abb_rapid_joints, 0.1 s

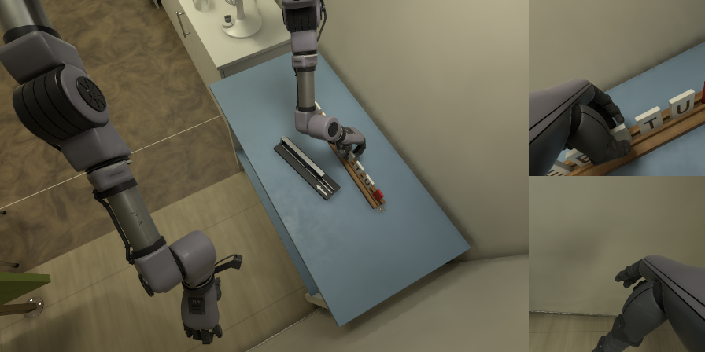R joints 55 -22 4 136 30 -134, 618 76 210, 0 0 -100, 100 0 0, 96, tips 15 -12 123, 26 105 124, 5 106 125, -16 106 122, -40 102 103. L joints -26 13 68 -36 -58 149, 139 509 59, 19 17 -97, 43 -90 -7, 25, tips 15 -27 124, 22 -68 126, 5 -67 125, -11 -40 66, -27 -37 59. Torso joints 803. Base. Camera 571 204 939, -38 -1 -93, 1 100 -1
T_ROB_R: MoveAbsJ [54.8,-21.5,4.0,136.3,30.4,-133.7], vmax, fine, tool0;
T_ROB_R: g_MoveTo 96.0;
T_ROB_R: Set_thumb [15.0,-12.0,123.1];
T_ROB_R: Set_index [25.9,105.4,124.4];
T_ROB_R: Set_middle [5.0,106.2,125.3];
T_ROB_R: Set_ring [-16.1,106.2,121.7];
T_ROB_R: Set_little [-39.7,102.0,103.2];
T_ROB_L: MoveAbsJ [-26.3,13.2,67.6,-35.9,-58.0,148.5], vmax, fine, tool0;
T_ROB_L: g_MoveTo 25.3;
T_ROB_L: Set_thumb [15.2,-26.9,124.4];
T_ROB_L: Set_index [22.3,-67.6,125.6];
T_ROB_L: Set_middle [5.0,-66.9,125.2];
T_ROB_L: Set_ring [-11.3,-40.5,66.0];
T_ROB_L: Set_little [-27.0,-37.3,59.1];
Set_torso [803.1];
Set_base [0.0,0.0,0.0];

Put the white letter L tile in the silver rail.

T_ROB_R: MoveAbsJ [54.8,-21.5,4.0,136.4,30.4,-133.7], vmax, fine, tool0;
T_ROB_L: MoveAbsJ [-26.1,13.2,67.0,-36.0,-57.7,148.7], vmax, fine, tool0;
T_ROB_L: g_MoveTo 26.4;
T_ROB_L: Set_thumb [15.3,-26.2,124.6];
T_ROB_L: Set_index [22.5,-68.1,125.7];
T_ROB_L: Set_middle [5.0,-67.3,125.4];
T_ROB_L: Set_ring [-11.3,-40.0,67.0];
T_ROB_L: Set_little [-27.0,-37.3,58.9];
Set_base [-0.1,-0.2,0.0];
